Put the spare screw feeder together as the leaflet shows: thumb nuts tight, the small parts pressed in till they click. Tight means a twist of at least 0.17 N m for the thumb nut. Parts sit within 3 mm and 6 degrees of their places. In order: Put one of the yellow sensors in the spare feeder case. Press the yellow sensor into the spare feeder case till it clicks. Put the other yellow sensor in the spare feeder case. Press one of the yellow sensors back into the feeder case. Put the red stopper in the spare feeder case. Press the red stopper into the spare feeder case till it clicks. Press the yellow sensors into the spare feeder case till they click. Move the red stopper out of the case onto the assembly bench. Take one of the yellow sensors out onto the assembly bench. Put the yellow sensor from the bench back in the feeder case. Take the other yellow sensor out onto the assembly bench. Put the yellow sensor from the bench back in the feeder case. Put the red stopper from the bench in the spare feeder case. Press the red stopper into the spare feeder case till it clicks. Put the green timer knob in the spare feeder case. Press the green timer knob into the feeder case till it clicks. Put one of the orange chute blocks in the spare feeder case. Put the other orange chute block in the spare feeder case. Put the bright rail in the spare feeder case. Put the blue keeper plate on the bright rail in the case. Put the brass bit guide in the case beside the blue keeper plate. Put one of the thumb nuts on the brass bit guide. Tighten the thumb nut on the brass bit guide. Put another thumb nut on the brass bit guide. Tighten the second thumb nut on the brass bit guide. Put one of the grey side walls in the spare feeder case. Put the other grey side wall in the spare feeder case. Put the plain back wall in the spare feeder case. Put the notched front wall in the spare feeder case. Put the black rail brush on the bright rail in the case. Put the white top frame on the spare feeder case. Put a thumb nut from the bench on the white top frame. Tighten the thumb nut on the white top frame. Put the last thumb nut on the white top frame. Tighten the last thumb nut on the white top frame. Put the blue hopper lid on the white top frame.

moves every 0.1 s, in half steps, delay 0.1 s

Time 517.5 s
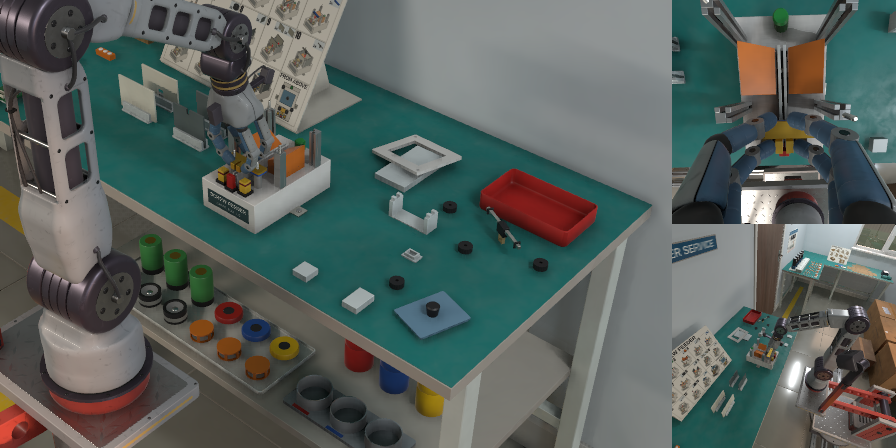C536 R467744635512598513576500435020t518481646i518517646m482519646r482481646e412644555

Rm500502500
Rr500500501
Rm500499500r500501500
Rr500501500
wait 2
R500496500
R500488500i500501500m500501500
R499478499
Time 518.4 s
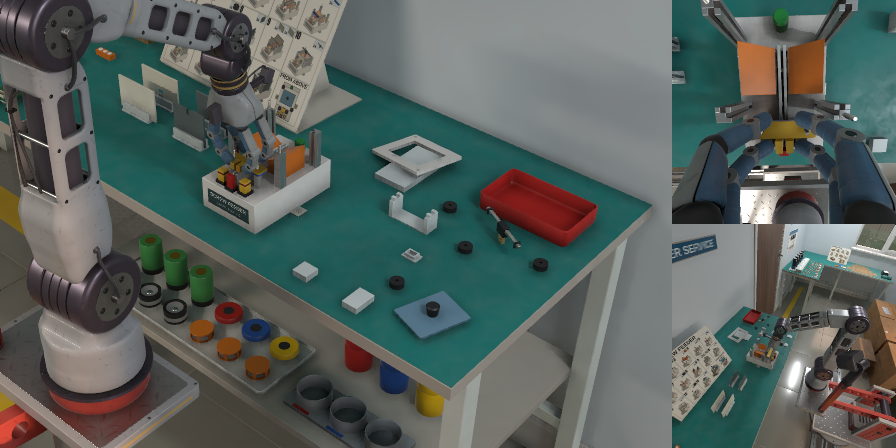C536 R467743635512598513576500435024t518480646i518520647m482520647r482479647e411644555

R497468497t500498500i500502500m500502500r500498500
R497462495500496500500t500497500i500503500m500503500r500497500
R498458493500490500500t500498500i500502500m500501500r500498500
R498462490500484500500t500496500i500504500m500504500r500496500
R499466492500482500500t500498501i500502500m500502500r500498500
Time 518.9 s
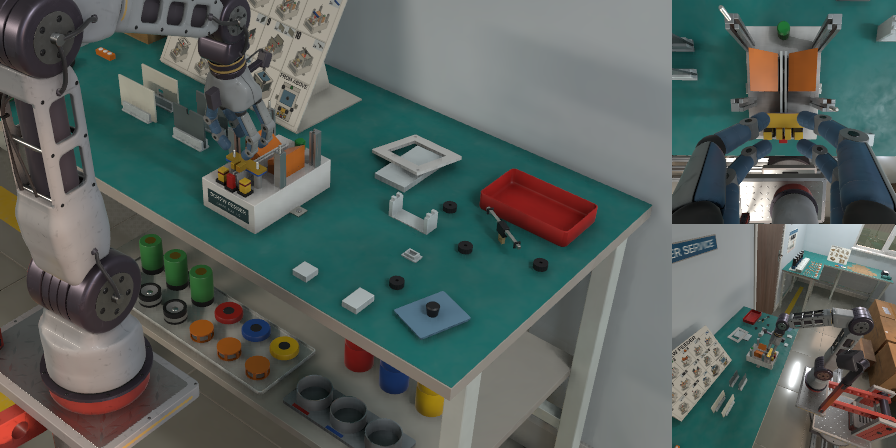C536 R467734634511598514580500439031t518477646i518523647m482523647r482477647e408645550

R500478494500484500500t500495501i500505500m500505500r500495500
R500486497500490500500t500497500
R501494499
hold
hold
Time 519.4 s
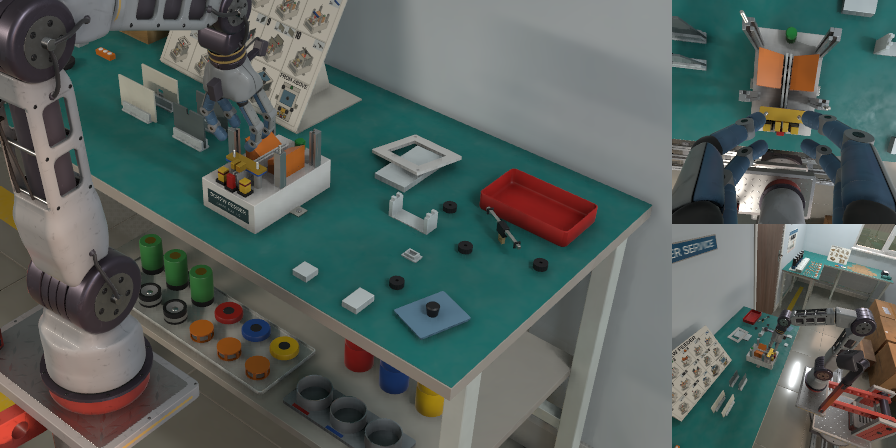C536 R467731633510598515584500446040t518472647i518528647m482528647r482472647e407645549

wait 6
R507492498
R515484495
R535478488497498500500
R553478483496496502500i500499500r500501500
R574488480492488503500
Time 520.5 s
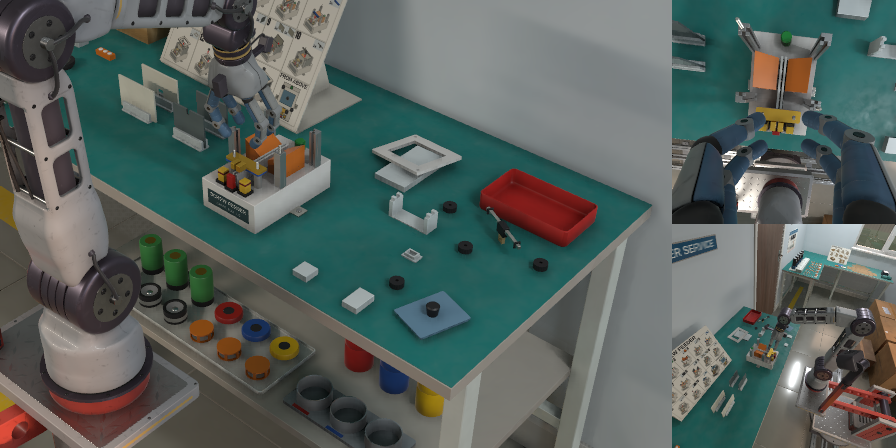C536 R471728631510598514584499447040t518472647i518528647m482528647r482472647e408645551

R588502479489480504500t500501500i500498500m500498500r500502500
R598514477485474505500i500499500m500499500r500501500
R600516474485474505500r500501500
R600518474483474504500
R601520477483474504500t500501500m500499500
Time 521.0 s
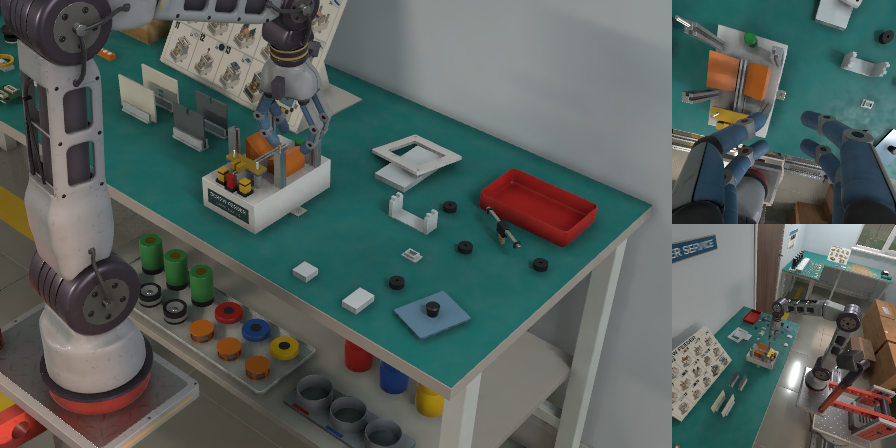C536 R494729625503600505593499463038t518473647i518527647m482527647r482473647e422645565

R601520480483474504500
R602520481485474505500
R601522477485474502500
R598528474485476502500
R593532470487478499500
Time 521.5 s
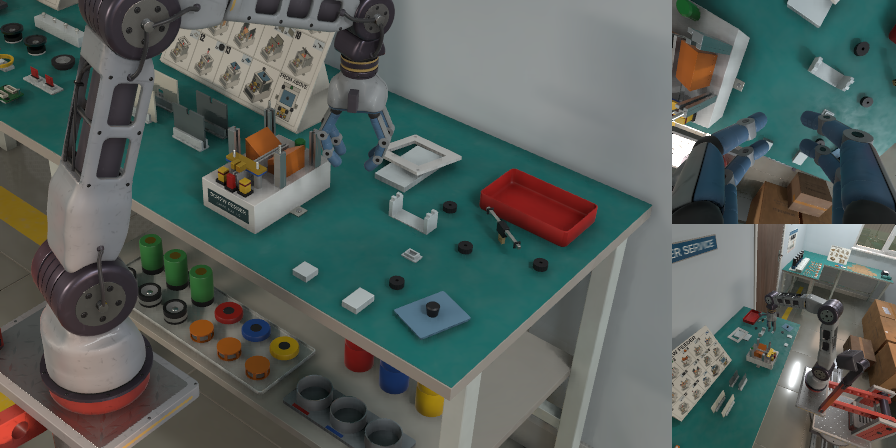C536 R519734618499600492599500485037t518474646i518527647m482526647r482473647e443650576

R590536471487480499500
R587536471489480498500
R588540473489478498500
R589540472489478498500
R589544472487480499500
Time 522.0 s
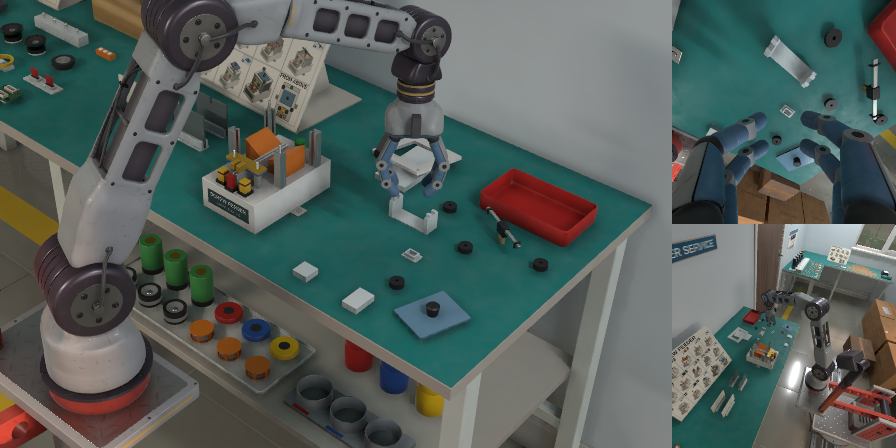C536 R541743611501598482600499504037t518474646i518527647m482526647r482474647e461658581

R585546474489480498500
R577554477489482498500
R557560484
R539564492
R521548494
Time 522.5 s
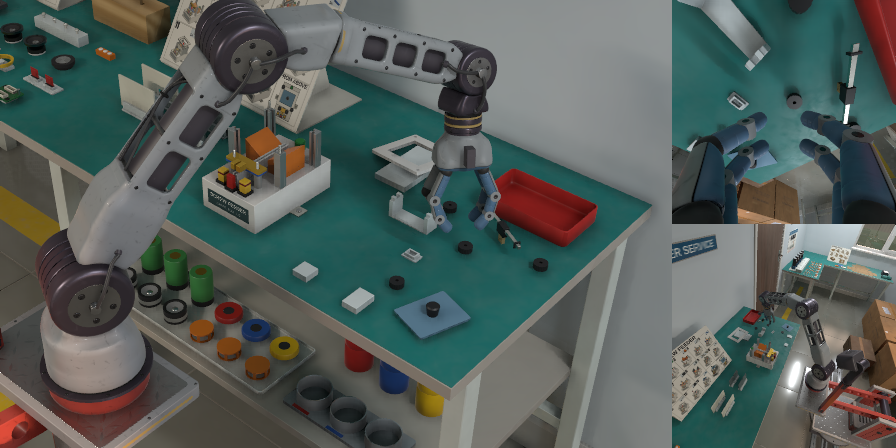C536 R559756605504597474599500517037t518474646i518527647m482526647r482474647e475668585

R513534498
R504514498501498499500
hold
hold
hold
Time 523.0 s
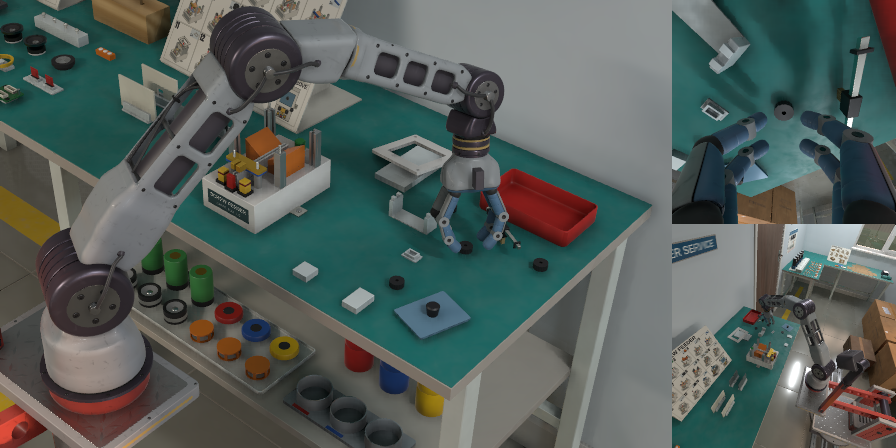C536 R562762604505597475598499517037t518474646i518527647m482526647r482474647e477670585

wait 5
R500502500i500499500r500501500
R501506499m500499500
R501512499499500501500t500501500
R503516497i500498500r500501500
R501520499t500503499i500494498m500494498r500506498
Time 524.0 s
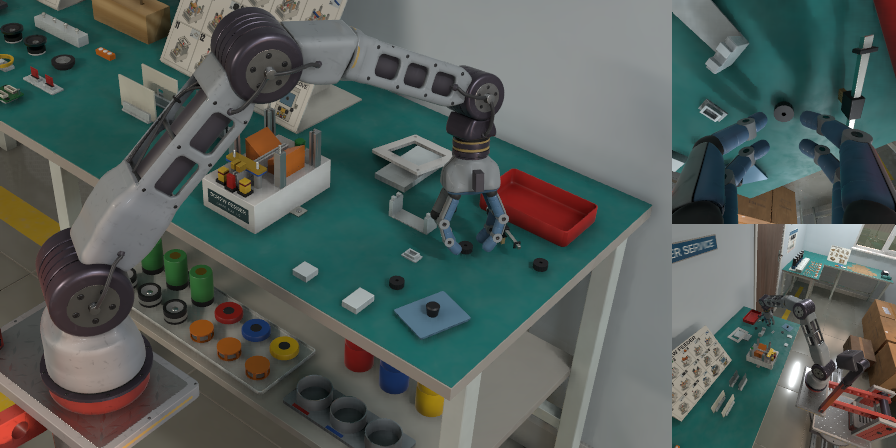C536 R562764604504597474598500517035t518475646i518526647m482525647r482474647e478671585

R500518497t500501500i500499500m500499500r500501500
R500514500
R500508500
hold
R500502500
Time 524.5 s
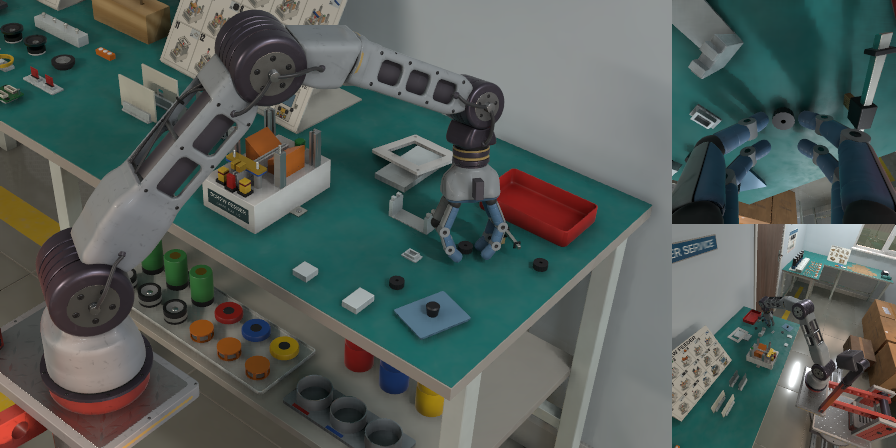C536 R562767603504597474598500517033t518476646i518524646m482524647r482476647e479671585

hold
hold
Ri500501500
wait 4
Rt500502500i500498500m500498500r500502500
Rt500505499i500493499m500492498r500508498
Rt500512496i500482494m500481493r500519493
Rt500518493i500474489m500473489r500527489
R499500499i500479492m500480492r500520492
Rt500520492i500474488m500483492r500517492
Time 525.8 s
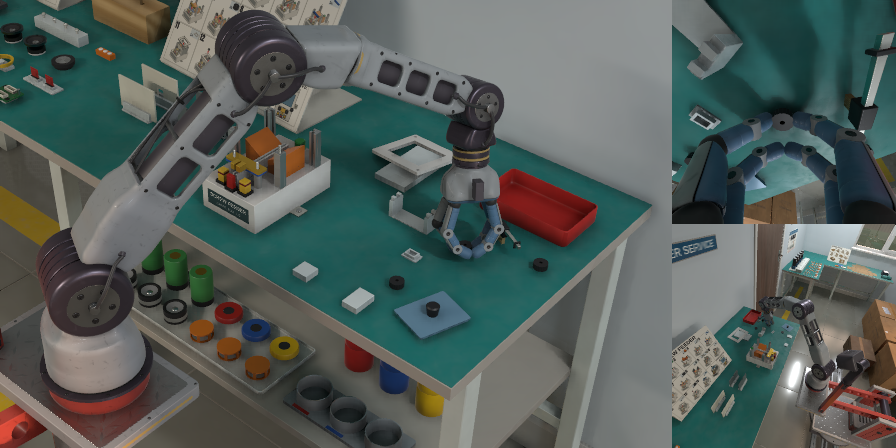C536 R562767603504597474598500517019t518482645i518516644m482506641r482494641e479671585

hold
Rt500521491i500472487m500483491r500517491
hold
hold
hold
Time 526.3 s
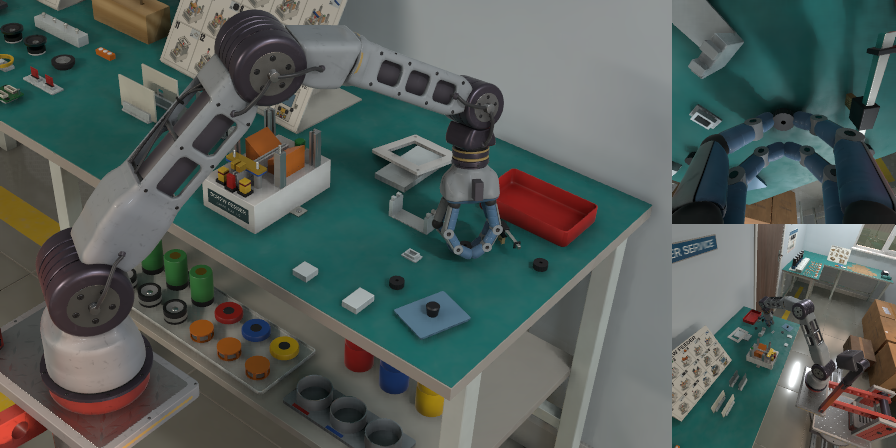C536 R562767603504597474598500517018t518483645i518517645m482505641r482495641e478671585

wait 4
R500490500
R500478500
R492456503
R481440507
R464422508
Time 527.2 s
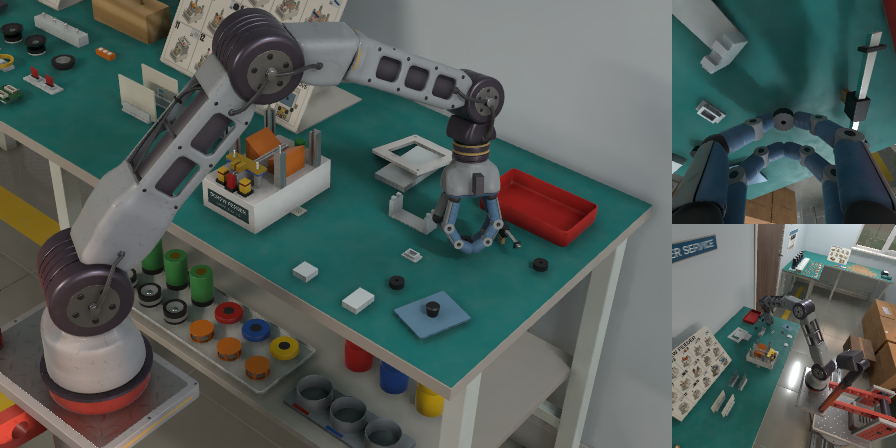C536 R561761604504597474598500517018t518483645i518517645m482505641r482495641e475669584

R454418507
R443420511500498500500
R434432517500494500500
R422446522500486500500
R411460522499482501500
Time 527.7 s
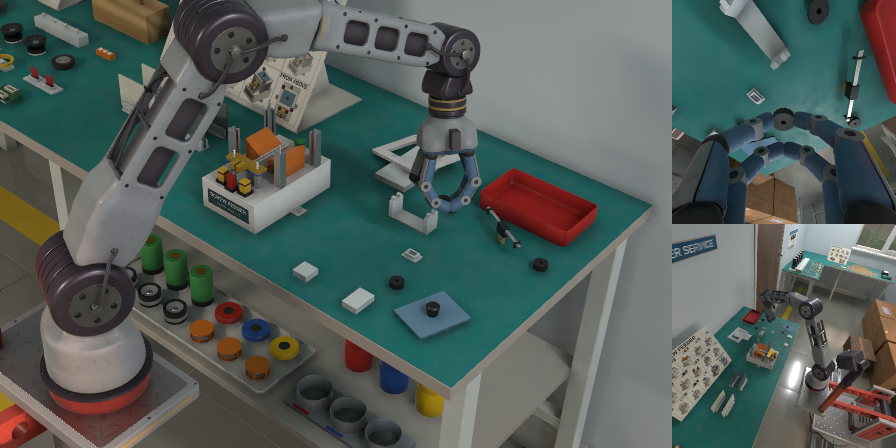C536 R548743607506597475598499520018t518483645i518517645m482505641r482495641e460658582

R404466524499480501500
R402468526499478501500
R405466526501478501500
R405468526501478501500
R405472523501480501500
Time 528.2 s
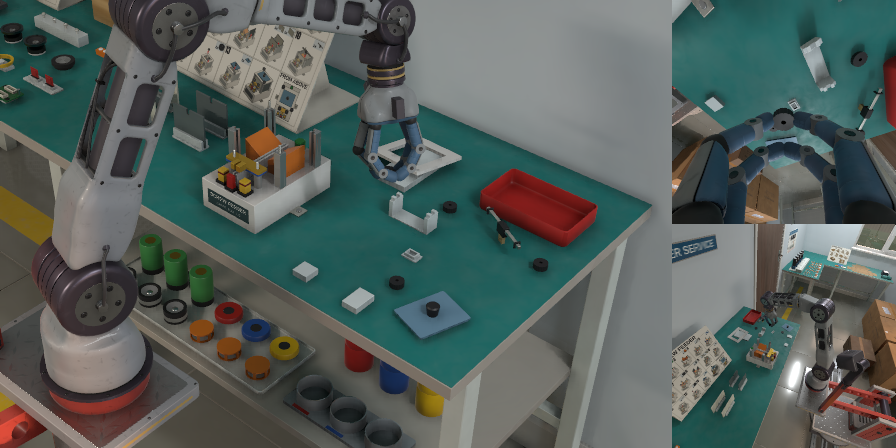C536 R524734613510597476593499538018t518483645i518517645m482505641r482495641e440649576

R405474523499480501500i500470485
R405474523499480501500
R404472524500478500500
R404474524501478501500
R404474524501480501500
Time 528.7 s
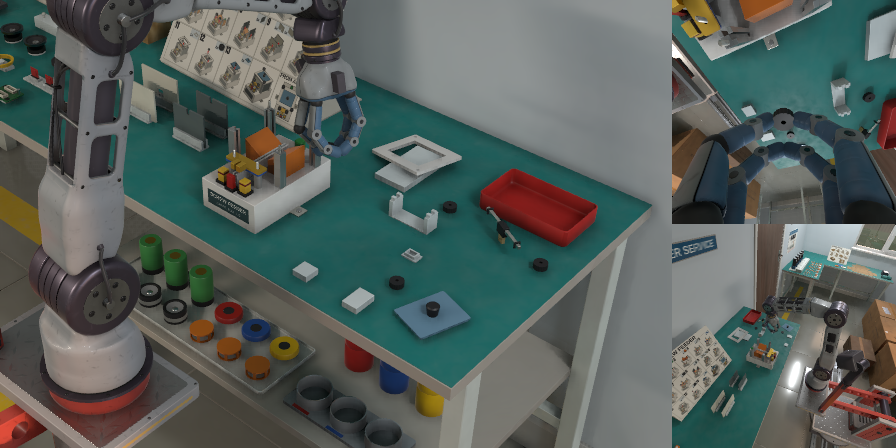C536 R500727620515596478584499554018t518483645i518517645m482505641r482495641e424645568

R407480530500482503500
R407484535499486501500
R409492542499488501500
R411496544501490501500
R420506544501490501500
